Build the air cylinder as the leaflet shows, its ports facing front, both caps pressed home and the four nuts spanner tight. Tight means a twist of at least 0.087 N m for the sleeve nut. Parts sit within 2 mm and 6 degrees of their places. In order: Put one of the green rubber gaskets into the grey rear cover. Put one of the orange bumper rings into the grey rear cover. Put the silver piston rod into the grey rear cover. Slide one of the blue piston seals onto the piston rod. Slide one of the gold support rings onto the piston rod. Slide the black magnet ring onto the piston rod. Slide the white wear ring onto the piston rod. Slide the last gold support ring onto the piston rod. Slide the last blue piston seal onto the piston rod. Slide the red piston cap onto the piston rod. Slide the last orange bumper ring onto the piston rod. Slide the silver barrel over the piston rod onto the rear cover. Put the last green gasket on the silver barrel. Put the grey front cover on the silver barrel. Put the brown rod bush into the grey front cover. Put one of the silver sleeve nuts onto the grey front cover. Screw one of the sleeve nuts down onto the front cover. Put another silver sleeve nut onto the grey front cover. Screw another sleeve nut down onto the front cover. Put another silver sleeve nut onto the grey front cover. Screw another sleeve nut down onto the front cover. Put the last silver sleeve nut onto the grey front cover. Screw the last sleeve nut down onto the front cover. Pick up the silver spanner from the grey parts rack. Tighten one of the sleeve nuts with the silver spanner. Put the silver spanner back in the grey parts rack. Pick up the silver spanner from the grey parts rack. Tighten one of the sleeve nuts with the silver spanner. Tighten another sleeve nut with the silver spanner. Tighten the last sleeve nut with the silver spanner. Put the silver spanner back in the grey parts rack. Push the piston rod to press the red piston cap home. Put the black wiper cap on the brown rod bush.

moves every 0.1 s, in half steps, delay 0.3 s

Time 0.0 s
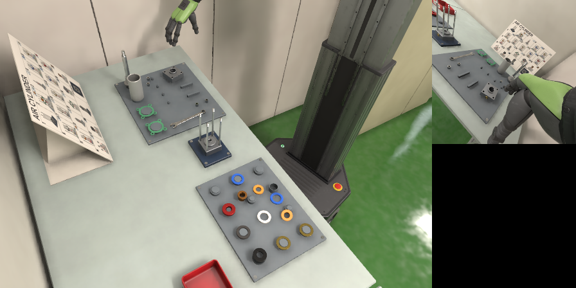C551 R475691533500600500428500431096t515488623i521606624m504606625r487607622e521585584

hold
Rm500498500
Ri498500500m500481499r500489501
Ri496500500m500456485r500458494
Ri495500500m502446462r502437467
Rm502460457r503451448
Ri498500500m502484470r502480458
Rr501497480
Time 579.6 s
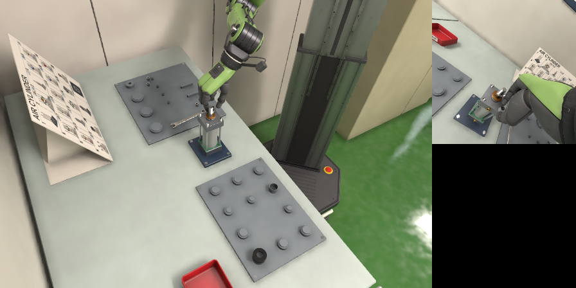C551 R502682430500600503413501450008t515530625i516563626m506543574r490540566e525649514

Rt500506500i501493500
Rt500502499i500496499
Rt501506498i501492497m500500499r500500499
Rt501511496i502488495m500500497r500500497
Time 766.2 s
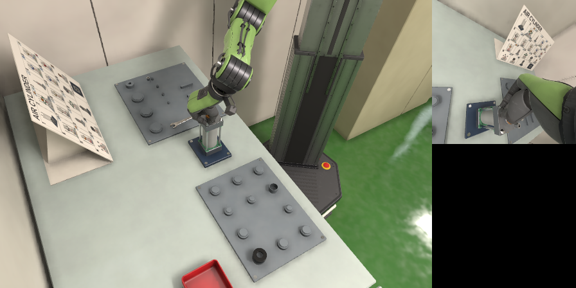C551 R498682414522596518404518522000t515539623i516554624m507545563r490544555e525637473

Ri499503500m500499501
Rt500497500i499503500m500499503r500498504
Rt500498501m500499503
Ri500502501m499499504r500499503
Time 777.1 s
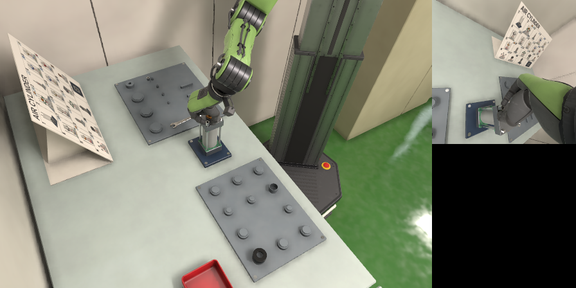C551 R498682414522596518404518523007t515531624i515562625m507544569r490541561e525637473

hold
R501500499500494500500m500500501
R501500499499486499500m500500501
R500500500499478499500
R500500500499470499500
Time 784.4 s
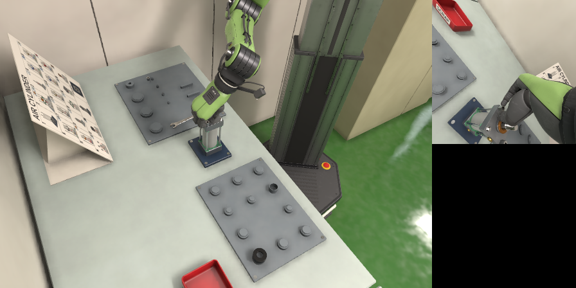C551 R498682414495595531420515442003t515534624i516560625m506544574r490540565e524638488

R501500501500506500500i501491497m500500497r500500497
R500500500499514499500m500500497r500500497
R500500500498522496500m500500497r500501497
R500500500498528496500m500500497
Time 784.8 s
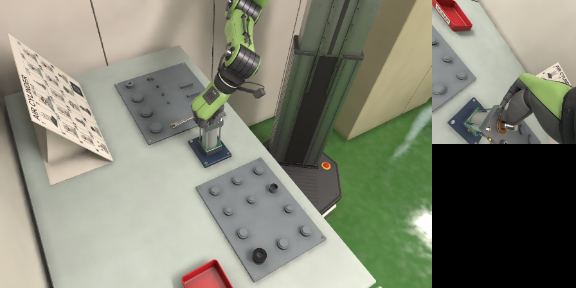C551 R498682414495595531420515442000t516536623i516558624m506544569r490540561e523638488

R499500501497532497500
R499500501497534497500m500501498r500501499
R499500501497534497500
R499500501497534497500
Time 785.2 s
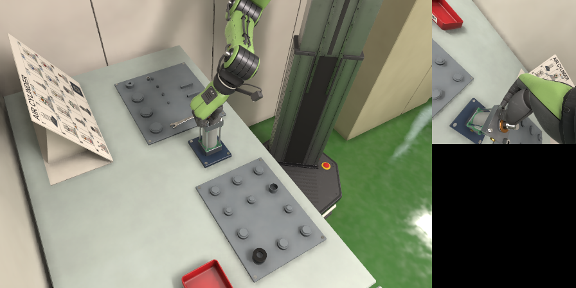C551 R498682414503595530412517456000t516536623i516558624m506544565r490541558e524638484

R499500501499534499500m500500499r499501499
R499500501499534499500
R500500500499534499500
R501500501500534500500
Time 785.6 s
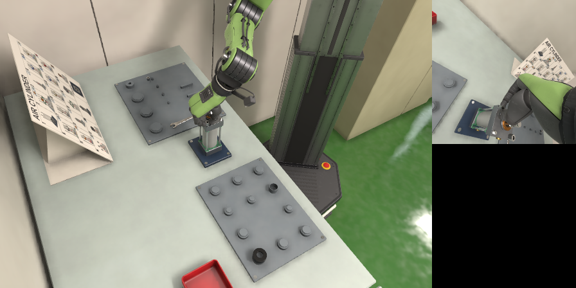C551 R498683414512596526404517479000t516536623i516558624m506545564r490542557e524638481

R500500503501534499500
R500500503503534500500i501493498
R500500500501530501500i501494498
R500500500501522501500t500505499i500495498
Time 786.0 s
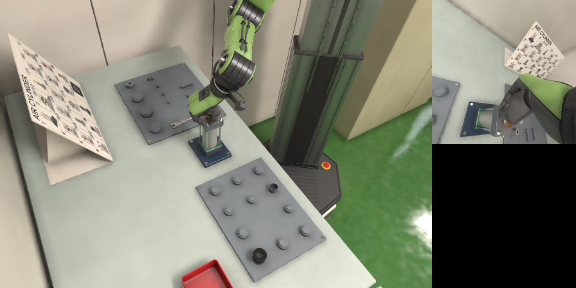C551 R498682414518596521402518503000t516539622i517555623m506545563r489543556e525637476

R501500501500512500500t500502499i500498499
R501500501500506500500t500499500i500501500m500500501r500500501
Rt501497500i500504500m500500502r500499502
Rt501497501i500503501m500499503r500499502
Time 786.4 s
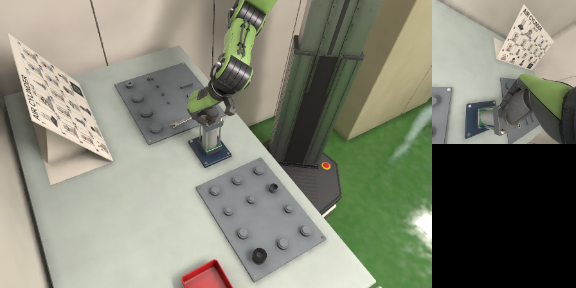C551 R498682414522596518404518522000t515539622i517554623m506545563r489543556e525637473

R501502499t500497501i499503501r500499502
R501502499500498500500t499497501i499503501m500499504r500499503
R501502499500492500500t500497501m500500505r501499505
R501500499499484499500i500502500
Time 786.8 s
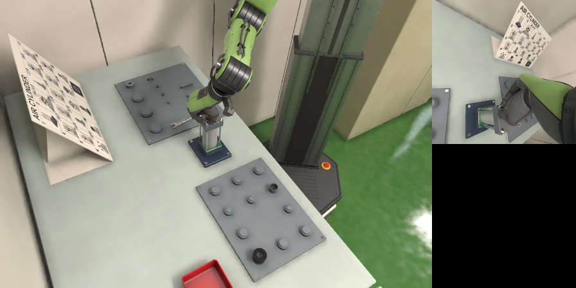C551 R498682415522596518404518524001t516536623i517559624m506544566r489542558e525637473

R501500499499476499500t500498500i499502500m500500503r500500503
R501500499499470499500t500498500m500500502r500500502
R501500499500466500500m500500502r500500502
R501498499500466500500i500501501m500500502
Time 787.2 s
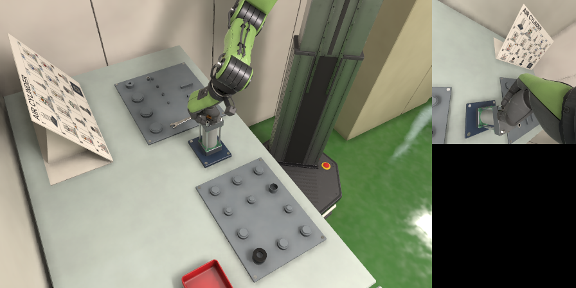C551 R498682414521596519403518516005t515532624i516561625m507544571r490541563e525637475

R503500500500466500500r500500501
R503500497500466503500t500499500
R501500499501466501500r500499501
R501500499501466501500
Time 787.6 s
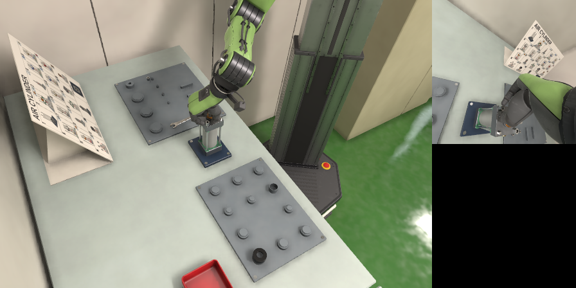C551 R498682414516596524402518492007t515531624i515563625m507543573r490541565e524637479

R503500500503468503500
R503500500503468503500
R504500498502466504500
R504500498502468504500t500501501i500498500m500500501
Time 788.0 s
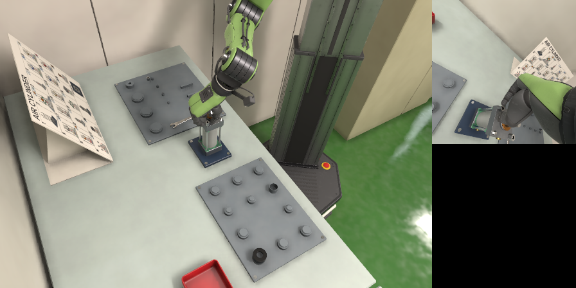C551 R498682414508596528407517468008t515530624i515563626m507543574r490540566e524638483

R504500498503472503500t500502500i500495499
R503502500503478503500t500501500i500499499
R503502500501488501500t500501500
Ri500501500
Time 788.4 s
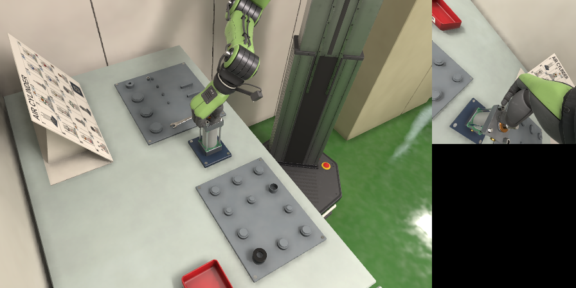C551 R498682414499595530416515448007t515530624i515562626m507543574r490540566e524638487

hold
Rt500502500
Rt499505500i500496500
hold
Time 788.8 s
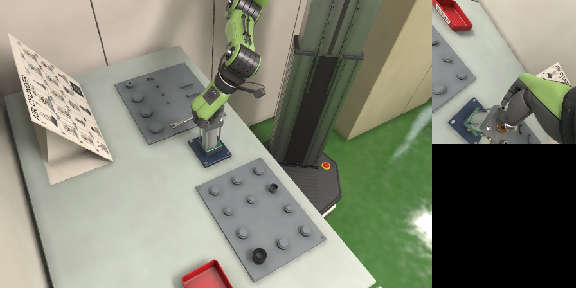C551 R498682414495595531420515442005t516532624i516561625m507544575r490540566e524638488

Rt500501500i500499500
R500500500t501503499i501497499m500500499r500500499
Rt501508497i501492497m500500497r500500497
Rt501512496i502488496
R500500500500506500500m500500497r500500497
R500500500499512499500m500500497r500500497
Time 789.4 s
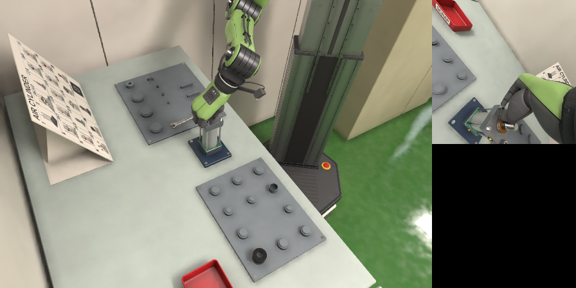C551 R498682414496595531420515442001t515536624i516560625m507544574r490540565e524638488

R500500500497522497500m500500497r500500497
R499500501497530497500t501511496m500500497r500500497
R499500501498534496500m500500497r500501497
R499500501498534496500
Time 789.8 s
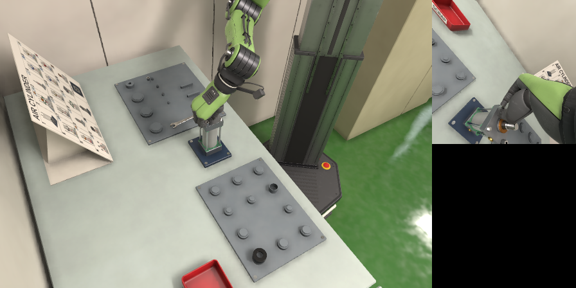C551 R498682414498595531417516446000t515537624i516558625m507544570r490540561e524638486

R497500500497532497500m500500497r500501498
R499500501497532497500
R499498501499534499500m500500497r500501499
R499500501499534499500
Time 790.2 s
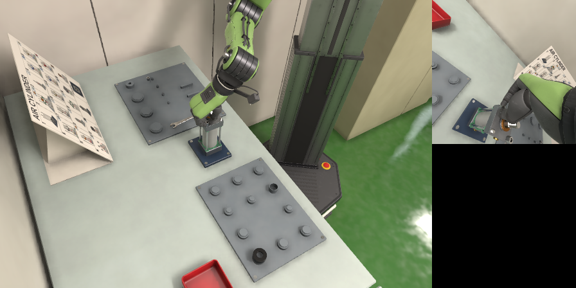C551 R498682414507596529408517465000t515538624i516558625m507544567r490541558e524638483

R499500501499534499500
R500500500500534500500i501491497m500501499r500501499
R499502501501534499500
R499502501503534500500
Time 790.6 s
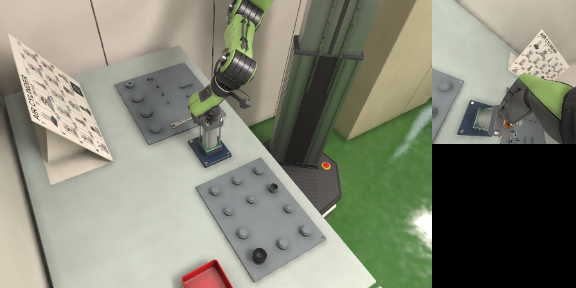C551 R498682414515596523402518490000t515539623i517554624m507544564r490542557e524637479

R499500501501530501500
R500500500501522501500t501506498i501495498
R500500500500514500500t500502499i500498499m500500501r500500501
Rt500498500i500501500
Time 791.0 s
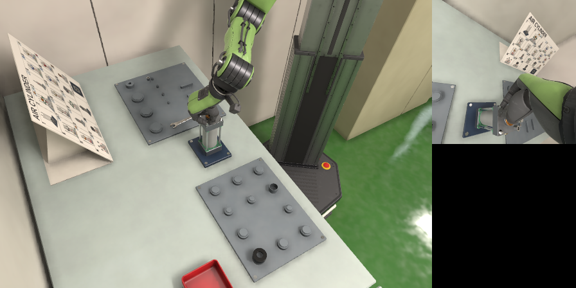C551 R498682414521596520403518515000t515540623i517554624m507545563r490543556e525637474

Rt500495501i499505501m500499502r500499502
Rt500495501m500499503r500499502
R501502501t500496500r500499503
Rt501497500i500502500m499499504r500499504
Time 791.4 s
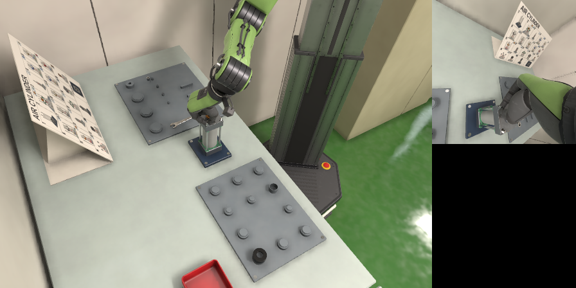C551 R498682414522596518404518523000t514538623i516556624m507545564r490543557e525637473

Ri500502500
Ri499503500
hold
Ri500502501
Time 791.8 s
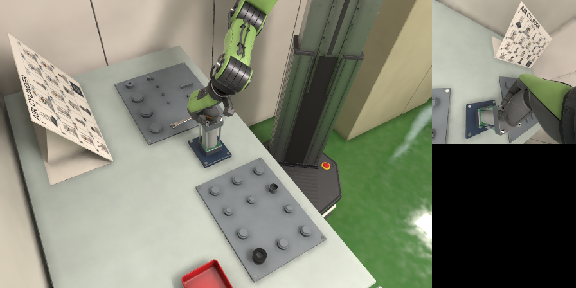C551 R498682414522596518404518523003t515533623i516559624m507544567r490541560e525637473

Rm500500501
R500500500500500500500t500499501m500500502r500500501
hold
R501500499500494500500r500500501
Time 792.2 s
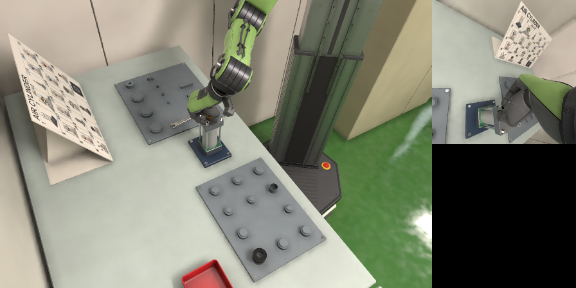C551 R498682414522596518404518523005t515532623i516562625m506543569r490541562e525637473

R501500499499484499500i499500500m500500501r500500501
R501500499499476499500r500499502
R501500499499470499500t500499500i500501500m500500502
R501498499500466500500i500501500r500500502
